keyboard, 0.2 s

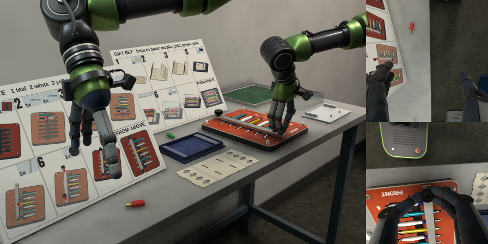R 294 390 1015, -4 100 -3, -71 -5 -70, 18, tips 0 -19 145, 12 17 146, -12 16 147. L -151 262 562, 0 100 0, 57 -1 -82, 126, tips 0 75 145, 12 -74 147, -12 -74 147. Base. Camera 449, 0 34 94, 100 1 0

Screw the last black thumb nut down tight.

R> a1 s1 e18 x15 thumb 0 -2 0
